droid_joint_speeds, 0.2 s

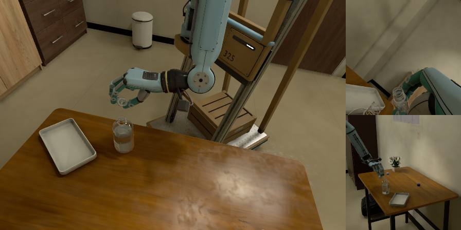R joints -52 34 -1 120 93 -74 -28, 725 198 168, 50 -36 -79, 66 -43 61, 21, tips 15 26 125, 24 61 125, 7 64 126, -10 42 56, -22 42 51. Torso joints 524. Camera 880 635 576, -45 -55 -71, -83 55 10

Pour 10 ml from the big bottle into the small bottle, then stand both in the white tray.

[0.01, -0.13, 0.07, 0.07, 0.05, 0.13, 0.31, 0.93, 0.000, 0.000, 0.000, 0.000, 0.000, 0.000, 0.000, 0.000, 0.000, 0.000, 0.000, 0.000, 0.000, 0.000, 0.000, 0.000]
